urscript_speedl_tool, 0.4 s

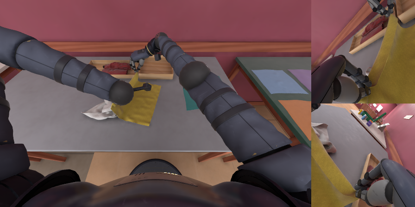R -122 401 547, -26 96 7, -96 -26 -8, 0, tips 15 39 125, 24 49 125, 8 51 126, -10 43 56, -22 42 51. L -187 401 315, -27 96 7, 45 19 -87, 0, tips 14 -37 125, 24 -49 125, 6 -51 126, -10 -43 56, -22 -41 51. Base. Head 0 54. Camera 522, 0 81 58, 100 0 0

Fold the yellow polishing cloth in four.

speedl(in_tool([0.011, -0.037, -0.008, 0.06, 0.01, -0.03]), a=5) # right
rq_move(255) # right
set_thumb([0.000, 0.000, 0.000]) # right
set_index([0.000, 0.000, 0.000]) # right
set_middle([0.000, 0.000, 0.000]) # right
set_ring([0.000, 0.000, 0.000]) # right
set_little([0.000, 0.000, 0.000]) # right
speedl(in_tool([0.030, 0.028, -0.007, -0.05, 0.05, 0.00]), a=5) # left
rq_move(255) # left
set_thumb([0.000, 0.000, 0.000]) # left
set_index([0.000, 0.000, 0.000]) # left
set_middle([0.000, 0.000, 0.000]) # left
set_ring([0.000, 0.000, 0.000]) # left
set_little([0.000, 0.000, 0.000]) # left
set_base([0.000, 0.000, 0.000])
set_head([0.00, 0.00])
